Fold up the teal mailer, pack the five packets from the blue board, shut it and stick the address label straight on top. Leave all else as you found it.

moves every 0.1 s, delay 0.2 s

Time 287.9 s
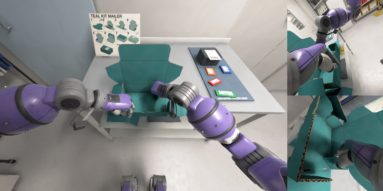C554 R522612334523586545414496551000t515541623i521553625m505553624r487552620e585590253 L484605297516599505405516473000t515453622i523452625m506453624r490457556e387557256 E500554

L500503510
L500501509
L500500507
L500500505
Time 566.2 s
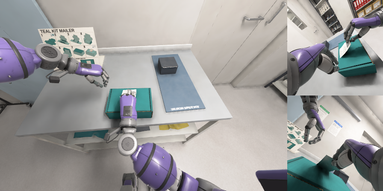C554 R482602321498555584499416555000t515540624i520551626m504552625r488547621e548604229 L449597337513599505407514466003t515462624i521444625m504444625r488443621e387523270 E500554

R500512494498500499500
R500511496
R500509497
R500509497499500500500
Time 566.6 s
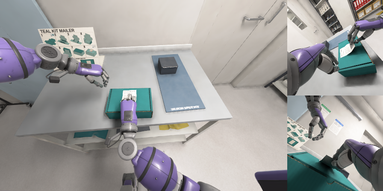C554 R482607318499556583499417556000t515540624i520551626m504552625r488547621e549604227 L449597337513599505407514466003t515462624i521444625m504444625r488443621e387523270 E500554

R500507497i500492497m500495497
R500504499499500500500
hold
hold
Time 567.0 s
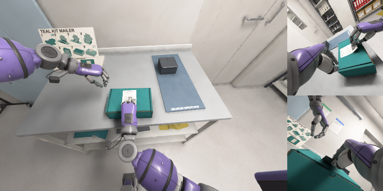C554 R482610317499557582499418557000t515540624i521551626m504552624r488548621e549604226 L449597337513599505407514466003t515462624i521444625m504444625r488443621e387523270 E500554

hold
R500500500500501500500i499493497m500497498r501497499 L521506499499506503500
R500500499500502500500 L543512497499512505500
R500501499 L553515497498514507500
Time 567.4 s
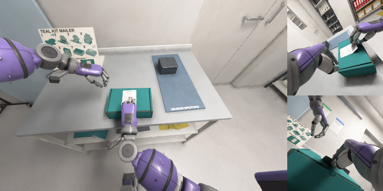C554 R482610317499557582499418557000t515540624i521550626m504552624r488548621e549604226 L452598336512599504406513469003t515462624i521444625m504444625r488443621e389522273 E500554

L551515497498513506500
R500500499500501500500 L541514497499509504500
R500500500 L530513497500505502500
L522511498
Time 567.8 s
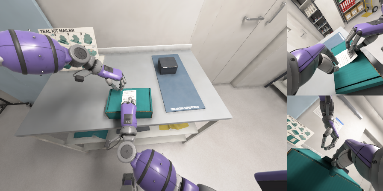C554 R482610317500557582500418557000t515540624i521551625m504552624r488547621e548604226 L472604335504600500401504487003t515462624i521444625m504444625r488443621e402522287 E500554

L518511499
L513510500
L507509500
L503508499
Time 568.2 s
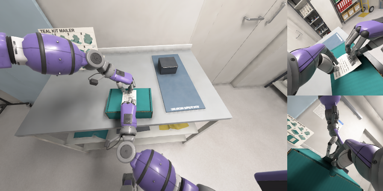C554 R482610317501557582500418557000t515540624i521551625m504552624r488547621e548604226 L480609334503600500401503488003t515462624i521444625m504444625r488443621e408524292 E500554

Rm500497499r500497498 L501507499
L500506500
L500506500
hold
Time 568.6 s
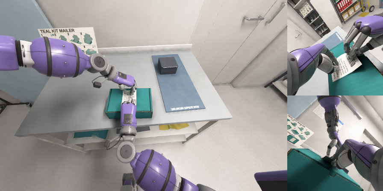C554 R482610317501557582500418557000t515540624i521551625m504552624r488547621e548604226 L481612334503600500401503488004t515463624i521444625m504444625r488443621e409525293 E500554

L500505500i500500501
hold
Li500500501
Re502500504 Lt499500500
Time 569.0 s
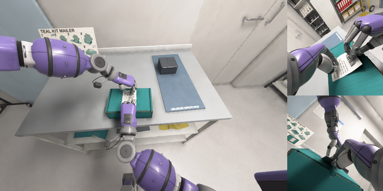C554 R482610317501557582500418557000t515540624i521551625m504552624r488547621e548604226 L481612335503600500401503488003t516462624i521444625m504444625r488443621e409526293 E500554

Re506500510
Re508500515
Rt500508497i500495498m500499499e509500517 Lt498499500i500499500
R500499500t500503499i500498499m500499500r500499500e507499514
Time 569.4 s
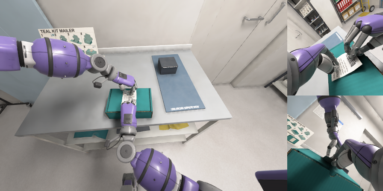C554 R482610317501557582500418557000t515540624i521551625m504552624r488547621e550604230 L481612335504600500401504488003t516463624i521445626m504444625r488443621e409526293 E500554

R500497500t500499500i500501500m500501500r500501500e505499509
R500497498t500499500m500501500r500502500
R500497495t500498500i500502500m500502500r500503500
R500498489t500498500i500503500m500503500r500503500
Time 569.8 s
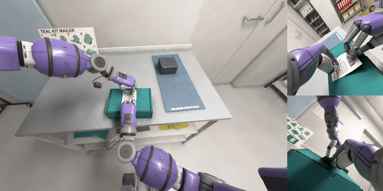C554 R482609317501557582500418557000t516538624i521552626m503552624r488547620e552604234 L481612335503600500401503488003t516462624i521445625m504444625r488443621e409526293 E500554

R500498484t499494500i500507500m500507500r500508500
R500498483t499492500i500509500m500507501r500512501 Lt497502501
R501498483t499492500m500506501r500510501 Lt497503501
R506496483t499493500r500507501 Lt497504501
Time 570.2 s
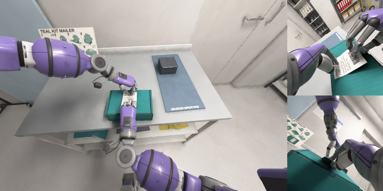C554 R482609312501557582500418557011t515533624i521558625m503559624r488555621e553604231 L481612334503600500401503488000t516459624i521445625m504444625r488443621e409526293 E500554

R513492483500499500500t499495499 Lt496505501
R520488484501498500500 Lt496506501
R526486487502498500500t498499499e533495498
R533486493502498500500t499501500e541492503 Lt497505501
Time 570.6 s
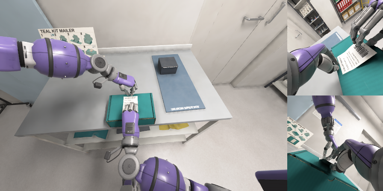C554 R489605304499556583499417556021t515526624i521562625m503562625r488562622e559604226 L481613334504600500401504488001t515460624i521444626m504444625r488443621e409526293 E500554

R538487499501497500500t500502500e546488503
R543487502501496500500t500502501 Lt498505502
R546487504502495500500t500502501 Lt498506502
R545488506502495500500t501502501
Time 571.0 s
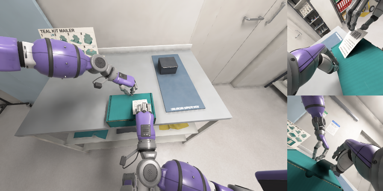C554 R503600303495555583497417555020t514527624i521562625m503562625r488562622e579598227 L481613334504600500401504488001t515461624i521444626m504444625r488443621e409526293 E500554

R543488506502495500500t501502500
R526493503t501502500 Lt498507501
R510497502
R500500501
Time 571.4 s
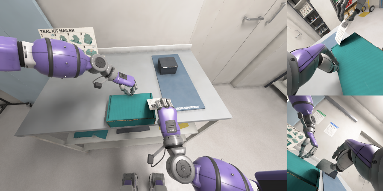C554 R519595305490553584493415553018t515529625i521562625m503562625r488562622e598587228 L481613334503600500401503488002t515461625i521444626m504444625r488443621e409526293 E500554

Rt500501500
Lt497507501
hold
Lt497508502
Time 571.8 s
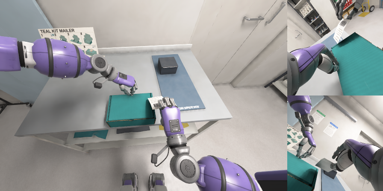C554 R519595305490553584493415553016t515531625i521562625m503562625r488562622e598587228 L481613334503600500401504488002t515461624i521444626m504444625r488443621e409526293 E500554

R499501501t500499500
hold
hold
hold
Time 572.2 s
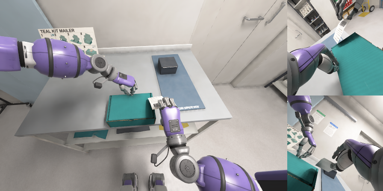C554 R519595305490553584493415553017t515530625i521562625m503562625r488562622e598587228 L481613334504600500401504488003t515462624i521444626m504444625r488443621e409526293 E500554

Rt500500499 Lt498508501
hold
hold
Lt498508502
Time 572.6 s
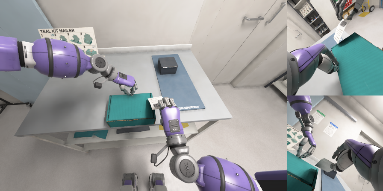C554 R519595305490553584493415553017t515530624i521562625m503562625r488562622e598587228 L481613334504600500401504488003t515462624i521444626m504444625r488443621e409526293 E500554

hold
R498501500 L498503500
R485501502500501500500t499499501e485511505 L496497499
R469500504500503500500e467523507 L494491498
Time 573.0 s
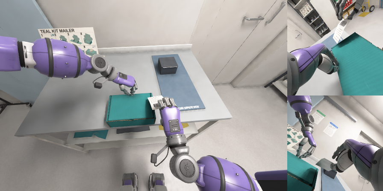C554 R519595305490553584493415553017t515530624i521562625m503562625r488562622e597587228 L481613334504600500401504488003t515463624i521444626m504444625r488443621e409526293 E500554

R460499506500504500500 L494485497t500501500
R460500505500503500500 L493484496t502495499
R460500505500503500500t500501500 L483486493500499499500t502494499
R462500504500503500500 L471489489500496499500t501495499
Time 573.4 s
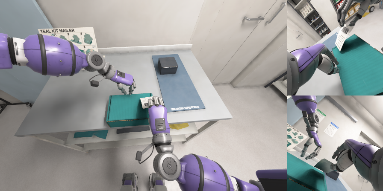C554 R504595307494553585496415553018t514529625i521562625m503562625r488562622e581598230 L479607333503600501401504488008t514467625i521444626m504444625r488443621e406522291 E500554

R468503503500503500500t501501500 L464491486500495498500
R475506502500502500500e473507506 L465491486500496498500e469503468
R478508503 L468492487500496499500e472505469
R480509502500501500500 L474494490500497499500e480502475
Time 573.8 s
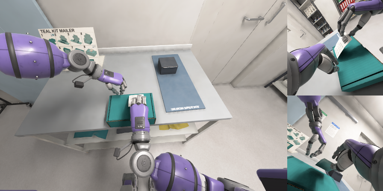C554 R491596309498553585498415553017t515530625i521562625m503562625r488562622e564603232 L465603328506600501402506482004t515463625i521444626m504444625r488443621e394521279 E500554

R487510499 L485496494500498499500e490500486
R494511496 Le496500494
R499513495499500501500
R500513495
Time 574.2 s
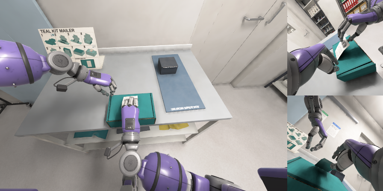C554 R485601309499552585499415552017t515530625i521562625m503562625r488562622e558604232 L458601325507600502403507479004t515463625i521444626m504444625r488443621e388521272 E500554

R500513495
R500511495
R501510496
R501509497t500500499
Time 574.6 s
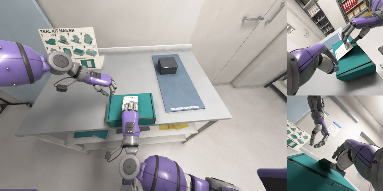C554 R485606306498553585499415553017t515530625i521562625m503562625r488562622e559604231 L458601325507600502403507479004t515463625i521444626m504444625r488443621e388521272 E500554

R500506498
hold
hold
hold
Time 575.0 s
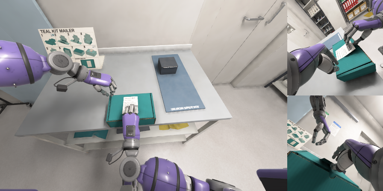C554 R485608306498553585499415553017t515530624i521562625m503562625r488562622e559604230 L458601325507600502403507479004t515463625i521444626m504444625r488443621e388521272 E500554

Rt499499501
hold
hold
R500499500
Rt500501500
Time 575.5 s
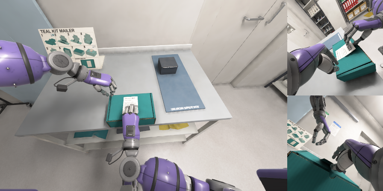C554 R485608306498553585499415553018t515529625i521562625m503562625r488562622e559604230 L458601325507600502403507479004t515463625i521444626m504444625r488443621e388521272 E500554

hold
hold
hold
L517504496499502501500e506503509
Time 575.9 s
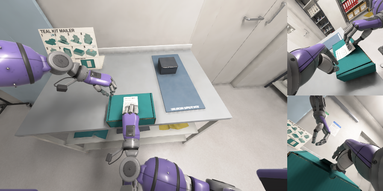C554 R485608306498553585499415553017t515530625i521562625m503562625r488562622e559604230 L458601325507600502403507479004t515463625i521444626m504444625r488443621e388521272 E500554

Rt501500500 L535508492499503502500e516502521
Rt501500500 L545510490500504503500
L543509491500504502500
L533511492
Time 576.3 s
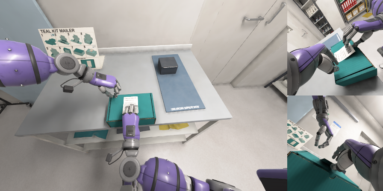C554 R485608306498553585499415553017t515530625i521562625m503562625r488562622e559604230 L468603323505600501402505482004t515463625i521444626m504444625r488443621e394521280 E500554

L523512494500501500500
R500500500 L517511497
L512511498
L507510499
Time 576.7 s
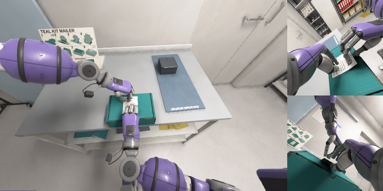C554 R485608306498553585499415553017t515530625i521562625m503562625r488562622e559604230 L481608320503600500401503485004t515463624i521444626m504444625r488443621e403520288 E500554

L502508500
L499507500
L499506500
hold
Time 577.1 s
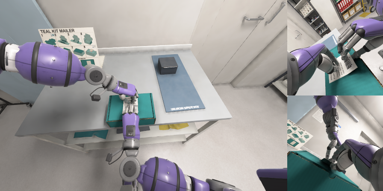C554 R485608306498553585499415553017t515530625i521562625m503562625r488562622e559604230 L483612320504600500401504485003t515462624i521444626m504444625r488443621e405522290 E500554

L500502500
L500498501
L500494503
Rt499500500 L499493509
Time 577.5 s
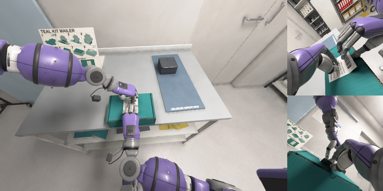C554 R485608306498553585499415553018t515529625i521562625m503562625r488562622e559604230 L483612320503600500401503485003t515462624i521444626m504444625r488443621e405522290 E500554

L498497515
L499503513
L500506507
Rt500500499 L500507503
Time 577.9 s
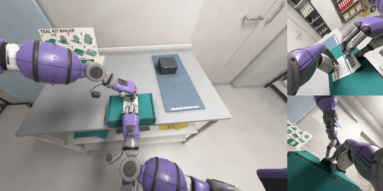C554 R485608306498553585499415553018t515529625i521562625m503562625r488562622e559604230 L483611325504600500401504485003t515462624i521444626m504444625r488443621e405524290 E500554

L500507501
R500500501497500500500 L500505500
R500500501493500500500
R500499502488500499500t500501500
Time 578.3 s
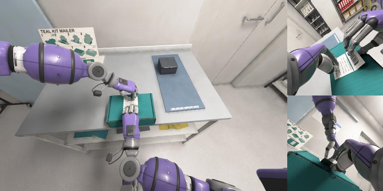C554 R485608306498553585499415553018t515529624i521562625m503562625r488562622e559604230 L483613326504600500401504485003t515462624i521444626m504444625r488443621e405525291 E500554

R500498503484500499500
R500498504482501500500
R500499504481501500500e488502500
R500500504481500500500e487502503
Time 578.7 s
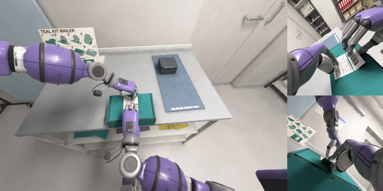C554 R485609306499569573499427569018t515529624i521562625m503562625r488562622e556604228 L483613326503600500401504485003t515462624i521444626m504444625r488443621e405525291 E500554

R500500505481500500500e485502504
R500500505481500500500t500501501
R500500505481500500500 Lt499500500
R500500504482500500500t500502500
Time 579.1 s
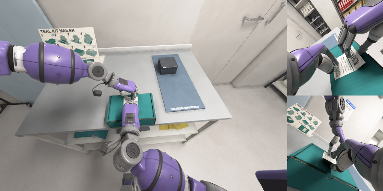C554 R485609307499586551499449586017t515530624i521562625m503562625r488562622e549605230 L483612326503600500401503485003t515462624i521444626m504444625r488443621e405525291 E500554

R500500504483500500500e484498518
R500500503489500500500e492499516
L500505500
hold
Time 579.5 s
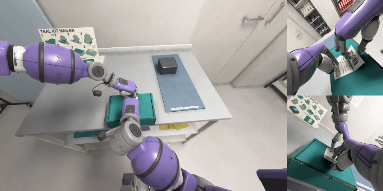C554 R485610308499596528499472596016t515531624i521562625m503562625r488562622e543604235 L483612326503600500401503485003t515462624i521444626m504444625r488443621e405525291 E500554

R500499500
hold
R500500498
R500500496
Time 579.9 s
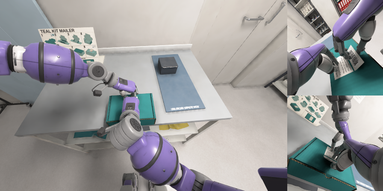C554 R485609307499596526499474596015t515532624i521562625m503562625r488562622e543604235 L483612326503600500401503485003t515462624i521444626m504444625r488443621e405525291 E500554

R501500495 Lt498500500
R501501495
hold
hold
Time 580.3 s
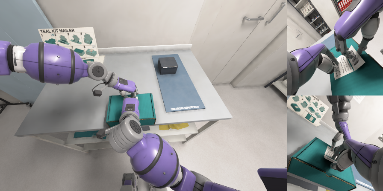C554 R485609306499596526499474596015t515532624i521562625m503562625r488562622e543604233 L483612326503600500401503485003t515462624i521444626m504444625r488443621e405525291 E500554

Lt498500501
hold
R500500500t500497500i500503500m501503500r500503500
R500498496500498500500t500491500i500508500m501509500r500509500 Lt498501500
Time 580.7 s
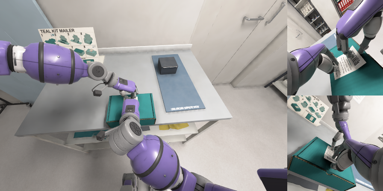C554 R485610305499596526499474596015t515532624i521562625m503562625r488562622e543604233 L483612326503600500401503485003t515462625i521444626m504444625r488443621e405525291 E500554

R500497491500497500500t500490500i500510500m500510500r500510500
R500497489499496499500
R500498489499496499500
R500501493m500501500
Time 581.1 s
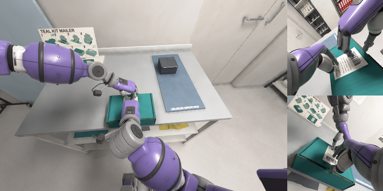C554 R485608301499597526494474596035t515522624i521572625m504572625r488572622e544604232 L483612326503600500401503485003t515462625i521444626m504444625r488443621e405525291 E500554

R500505496500499500500
R500507498 Lt498501499
R500508499
R500508500
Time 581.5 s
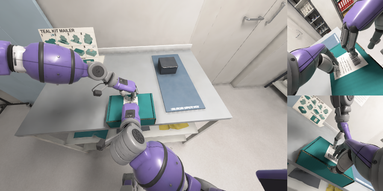C554 R485610299498597526493474596036t515521624i521573625m504572625r488573622e546604230 L483612326503600500401503485003t515462625i521444626m504444625r488443621e405525291 E500554

R500507501
R500506501 Lt499501500i500501499r500502500
R500505501 Lt500496499i500504499m500501500r500506500
Lt500494498m500502499
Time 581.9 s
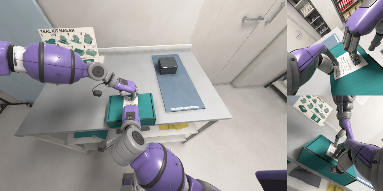C554 R485613299499597526493474596036t515521624i521573625m504572625r488573622e547605229 L483612326504600500401504485004t515463624i521444625m504444625r488444621e405525291 E500554

Li500503499
R500501500 Lt500495499
hold
hold
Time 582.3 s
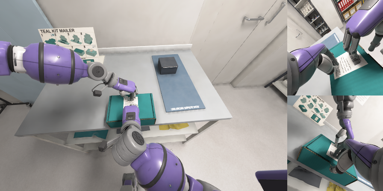C554 R485613299499597526493474596036t515521624i521573625m504573625r488573622e548605229 L483612326503600500401503485000t515461623i521448624m504446624r488449621e405525291 E500554

hold
Re505500505 Lt499501501i500496501m500498501r500494500
Re512499519
R500501501m501500500e517498532 Lt499502501
Re519496538
Re517493538 Lt499501501
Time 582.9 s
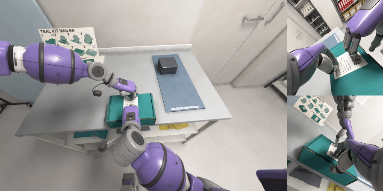C554 R485614299498597526493474596037t515521624i521573625m504573625r488573622e552604236 L483612326503600501401503485002t515462624i521445625m504444625r488444621e405525291 E500554

Rm500500501e515490539
Re513489538
R500499501e509489532 L500503500500501500500t499506500i500495500m500495500r500495500
R501494500e503493519 L499498501500504501500t499513500i500490500m500490500r500490500
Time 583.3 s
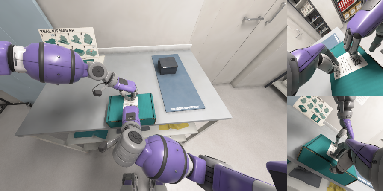C554 R485614299498596526493474596037t515521624i521573625m505573625r488573622e558600253 L483612326503600501401503485003t516462625i521444625m504444625r488443621e405525291 E500554

R501491495501500500500e500498505 L499494502500506501500t499521499i500485500m500485500r500487500
R501493484503500501500e501503492 L500492503500505501500t500521499i500484500m500484500r500485500
R502498475505500501500m500500499e503506480 L500496503500503501500t500510499r500489500
R503501468507500501500e506507476 L500501503t500503500
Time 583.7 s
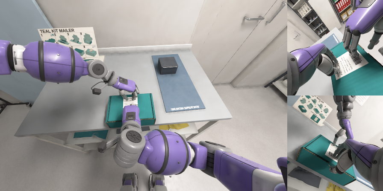C554 R485611296498596528493472596037t515521624i521573625m504573626r488573622e559599256 L483610326502600500400502491036t515480624i521430625m504429625r488430621e405525290 E500554

R503507471509500500500e509505480 L500506501t500499500
R502518478513500500500e512502486 L500509500
R501527487516500501500e514499494 L500508500
R501533493517500501500e511498501 L500505500
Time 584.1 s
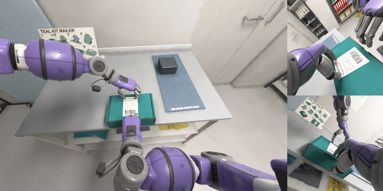C554 R486613286497592538493461592037t515521624i521573625m504573625r488573622e562601248 L483611327501600500400501492045t515483624i521424625m504424625r487424621e406527291 E500554

R501530496515500501500e505499502 L500501500
R500521498510499501500 L500496499t500499501
R500511499506499501500 L500492495
L500491486
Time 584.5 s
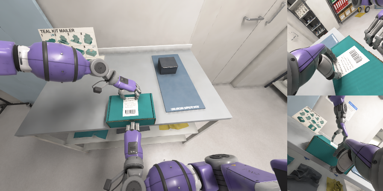C554 R487624283496581559494441580037t515521624i521573625m504573625r488573622e565600247 L483612327501600500400501492045t515483624i521424625m504424625r487423621e406526291 E500554

R500501500 L501495479
L502500478
L502504482
L501507490
